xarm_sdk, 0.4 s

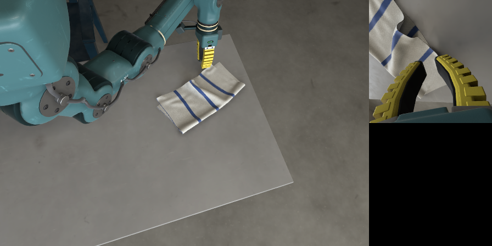R 411 223 62, -1 -29 -96, 6 96 -29, 19. Camera 121 -228 817, 19 31 -93, 95 -30 10
arm.set_servo_cartesian([410.7, 223.0, 62.1, -163.3, 0.4, 176.5])
arm.set_gripper_position(176)

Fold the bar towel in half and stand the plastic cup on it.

arm.set_servo_cartesian([447.8, 235.2, 44.7, -178.8, 0.1, 159.1])
arm.set_gripper_position(166)
